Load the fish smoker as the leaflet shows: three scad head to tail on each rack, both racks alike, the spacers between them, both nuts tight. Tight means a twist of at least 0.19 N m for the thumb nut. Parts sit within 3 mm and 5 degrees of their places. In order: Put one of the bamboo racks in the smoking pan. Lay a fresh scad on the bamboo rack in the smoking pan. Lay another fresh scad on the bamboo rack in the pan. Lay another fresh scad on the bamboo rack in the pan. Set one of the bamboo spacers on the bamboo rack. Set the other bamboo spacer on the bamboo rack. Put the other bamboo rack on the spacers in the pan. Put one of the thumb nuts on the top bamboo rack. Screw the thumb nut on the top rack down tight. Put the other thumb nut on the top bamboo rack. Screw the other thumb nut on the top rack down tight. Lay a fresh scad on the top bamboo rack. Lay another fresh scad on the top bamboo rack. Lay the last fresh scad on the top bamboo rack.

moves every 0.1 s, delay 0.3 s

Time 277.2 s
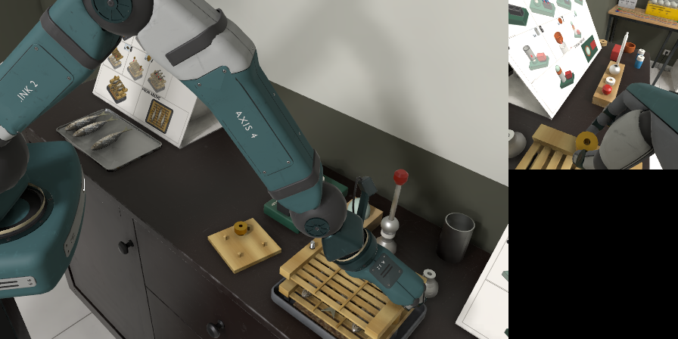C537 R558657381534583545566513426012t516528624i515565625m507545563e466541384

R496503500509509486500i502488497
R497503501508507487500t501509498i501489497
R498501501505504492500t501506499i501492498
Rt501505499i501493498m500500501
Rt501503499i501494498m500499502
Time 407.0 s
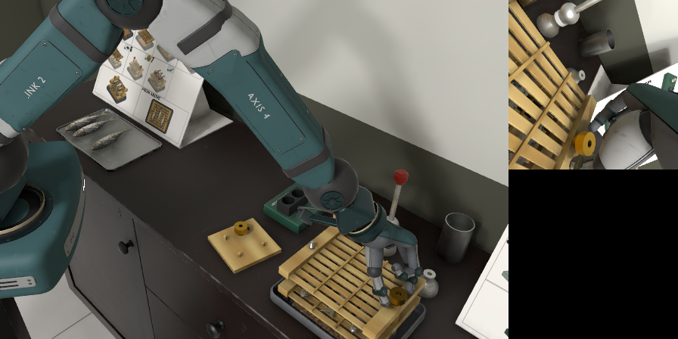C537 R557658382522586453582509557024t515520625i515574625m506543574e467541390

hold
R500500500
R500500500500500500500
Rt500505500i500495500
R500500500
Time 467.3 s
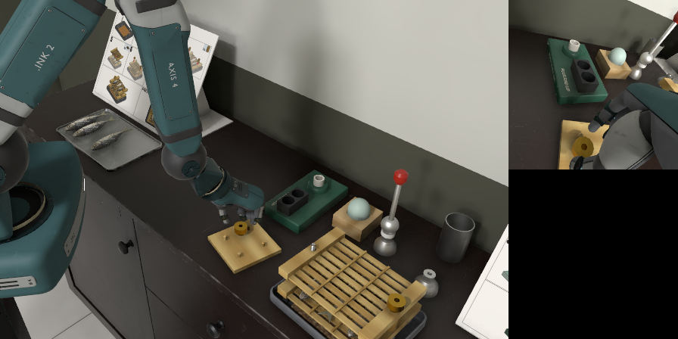C537 R493674441489596525599509507024t515520624i515574626m506543574e455535415

R501510499
R501509499
R500505499
hold
hold
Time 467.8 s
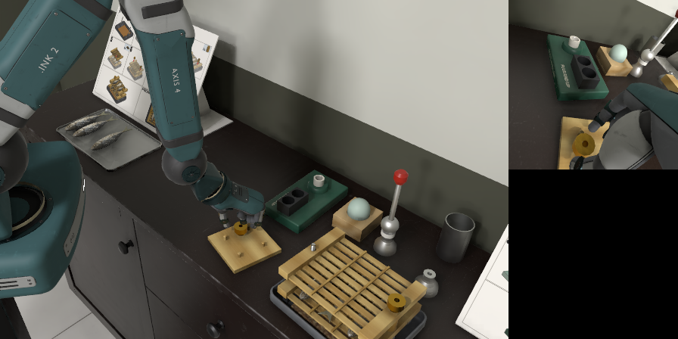C537 R493677441489596525599509507024t515520624i515574626m506543574e459538417

R500501501
R501502501
hold
R500501500
hold
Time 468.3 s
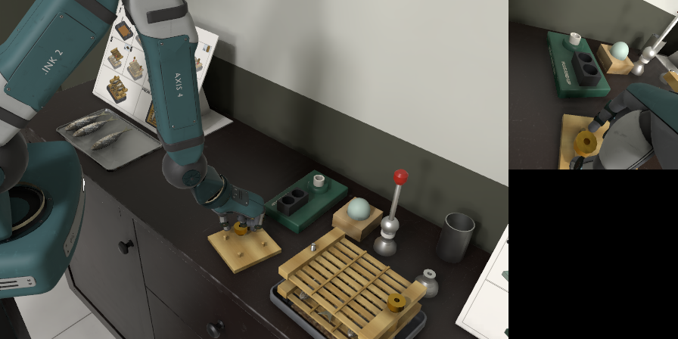C537 R494678441490596525599509507024t515520624i515574626m506543574e460539417

hold
Rt500504500i500495500
hold
Ri500494500
Rt500504501i500494500
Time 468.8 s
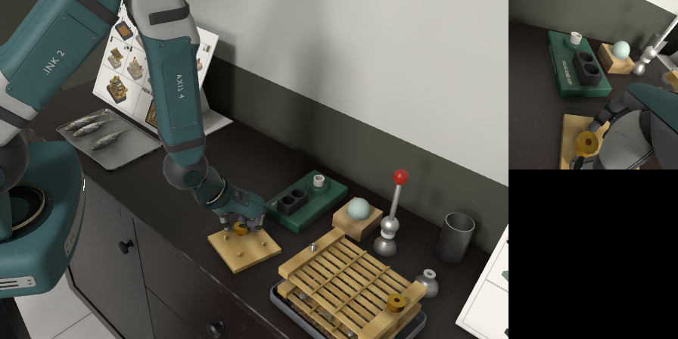C537 R494679441490596525599509507023t515520624i515573626m506543574e460539417

Ri500495500
Rt500504500
Rt500502499i500497499
Rt500506498i501493498m500500499
Rt500504499m500500497
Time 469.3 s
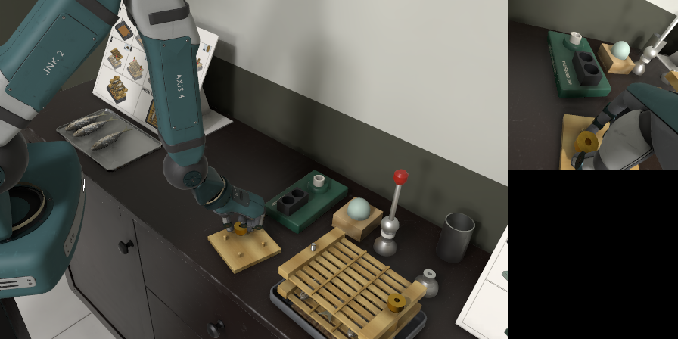C537 R494679441490596525599509507014t515525625i515566626m506543574e460539417

Ri500495499
Rm500500497
Rm500500497
Rm500500497
R500498500
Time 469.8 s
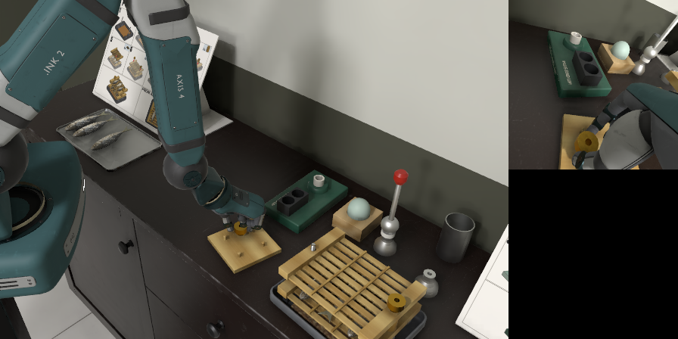C537 R494679441490596525599509507013t515526624i515565625m506543571e460539417

R500491500
R501483499
R502479497500501500500m500501499
R503478496
R506477493500502500500
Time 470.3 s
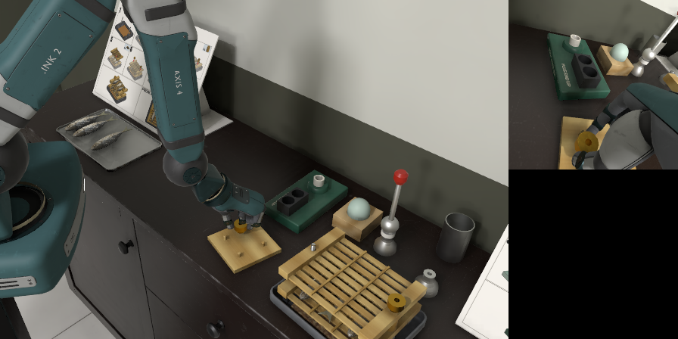C537 R494675441490596525599509507013t515526624i515565625m506543568e457536415

R508477490500503500500t500505499i501495499
R510477489500504500500t500506499i501494499m500500499
R512476488500504500500t500507498i501493498m500500498
R514477487500504500500t501509498i501492498m500500497
R515479485500505500500t501509498i501491497m500500497
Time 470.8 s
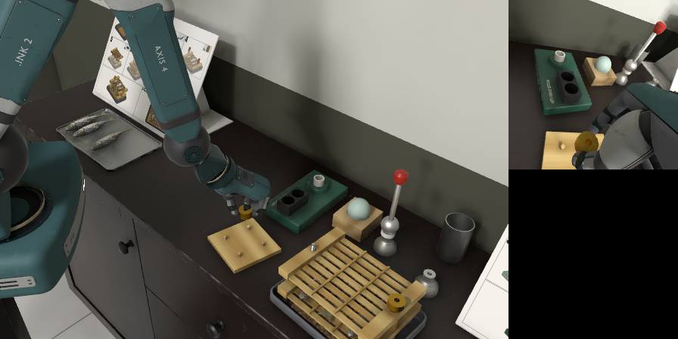C537 R497662437491596525600509502013t515526624i515565625m506544567e446527408

R518484482500506500500t501510498i501490497
R520489479500506500500m500501498
R520493478499506500500
R521494478500507500500
R520494479500507500500t501509498i501492498
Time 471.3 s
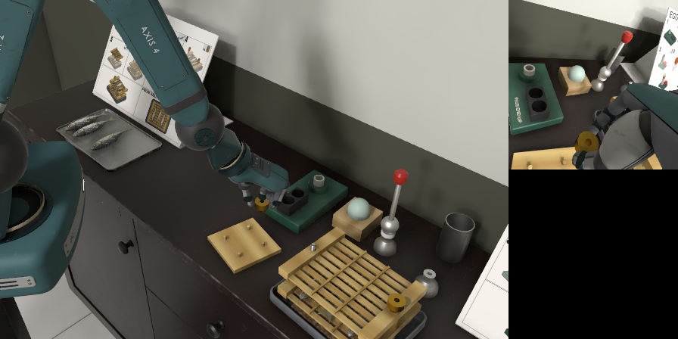C537 R506652428494596526599509491013t515527624i515564625m506545563e440523402

R520495480500506500500t501505499i501495499
R520496480500505500500t501504499i501496499m500499502
R519498480500505500500t500504499m500499503
R518501481500505500500m500499503
R518504483500504500500
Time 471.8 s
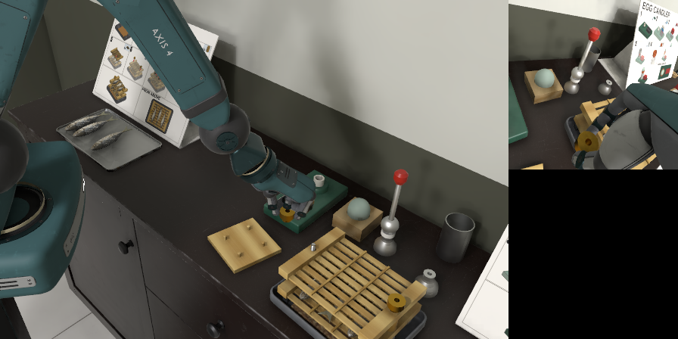C537 R518650418496596527598509480014t516526624i515564625m506545563e443524398

R515508485500503500500
R510511488500503499500
R505508492
hold
hold
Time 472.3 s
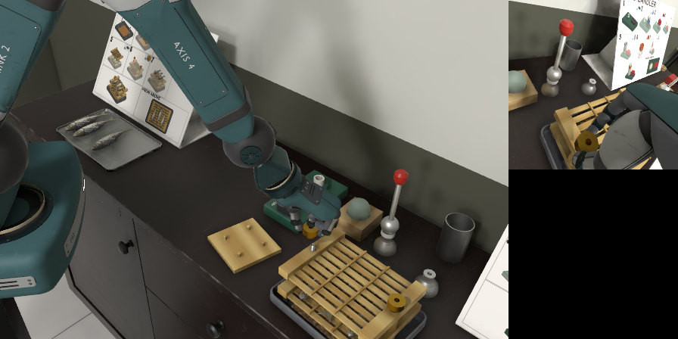C537 R526653410498596527596509472013t515526624i516565625m506544566e449527396

hold
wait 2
R501501499
hold
R501501499
hold
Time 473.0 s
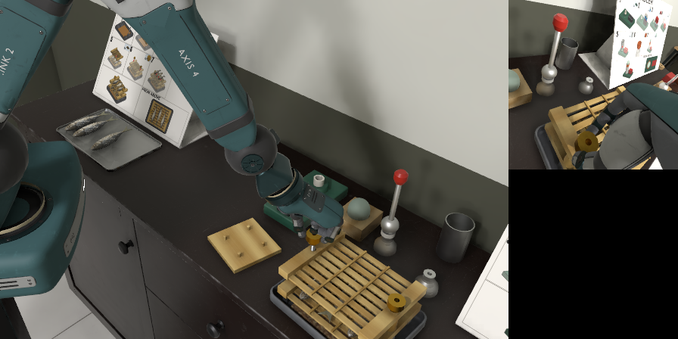C537 R527654409499596527596509472013t515526624i516565625m506544566e451528396

R500500500
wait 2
R500501500
hold
R500502500
R500503500
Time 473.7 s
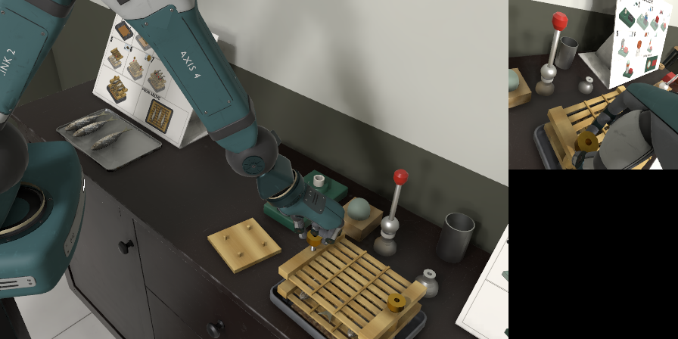C537 R527654409499596527596509472013t515526624i516565625m506544566e451528396

hold
R500502500
hold
hold
hold
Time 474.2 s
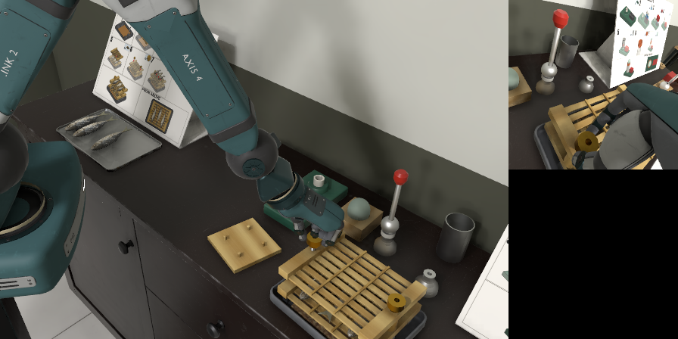C537 R527656409499596527596509472013t515526624i516565625m506544566e452529396

hold
R500501500
R500502500
R500503500
R500503499
hold
R500500500t501506499m500500501
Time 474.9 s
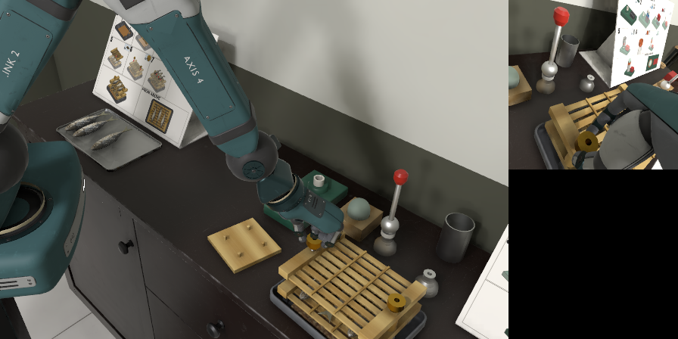C537 R527657409499596527596509472013t515526624i516565625m506544566e453529396

Rt501505499i500496499
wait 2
R500500499503505499500t501507499i501495499
R499500498507510498500i501494499m500500499
R499500498508512497500t501508499m500501498
R499501498509512496500
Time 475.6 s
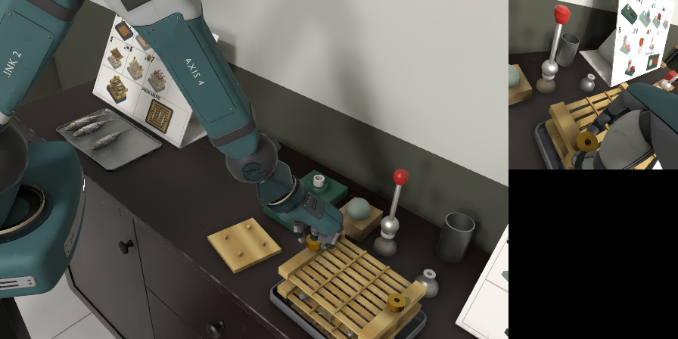C537 R527657409500596529595509469014t516526624i515564625m506544566e453529396

R498501499510513495500
R498501499511514494500
R498502498512514493500
R498502498512513492500t502506499i500495499
R498502498512512491500
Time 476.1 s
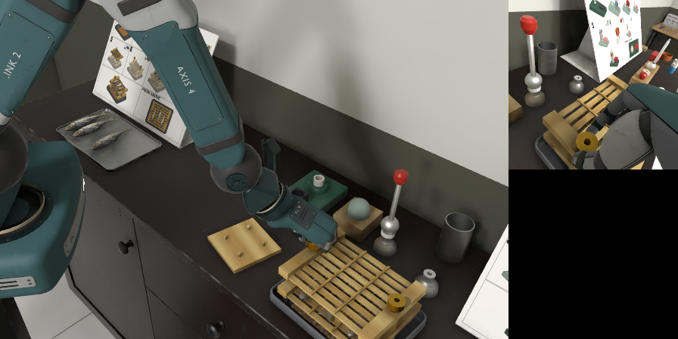C537 R527657409517588544586509449013t515526625i516564625m506545564e454530395

R498502498512511490500i500494498
R498503499511509490500t503507498
R499503499511508490500
R499502499510507491500i501495499
R499502499509506492500t502511498i501492498
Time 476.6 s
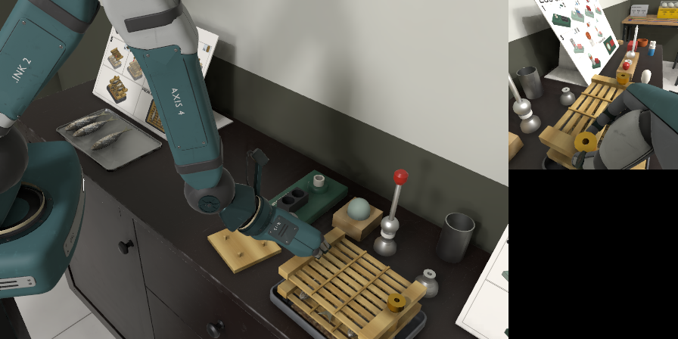C537 R527657409542572556574509434014t515526625i515564625m506545564e460534395

R499501500505503495500t502515497i502488497m500500499
R500501500502501498500t503517496i502487496
hold
Rt503513497i502489497m500500499
R501500500499499501500t502510498i501491498
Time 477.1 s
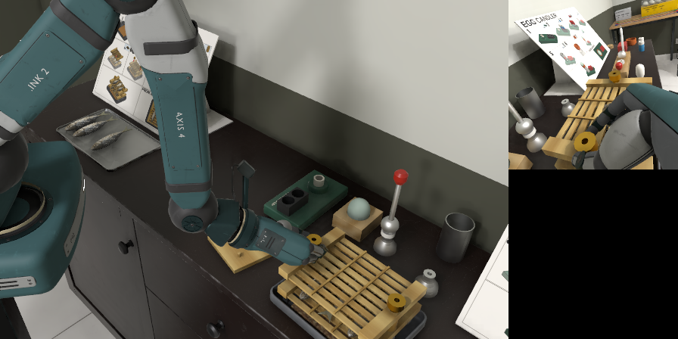C537 R526658409554559560569509429013t515526624i515563625m507545564e466539396

R502499500494496506500t500504499i500497499
R503498501489493511500t500499500i500501500m500500501
R503498501486490514500t500497500i500504500
R504498501485488514500t500495500i500505500
R503497501484486513500t500494500i500509500m500498503
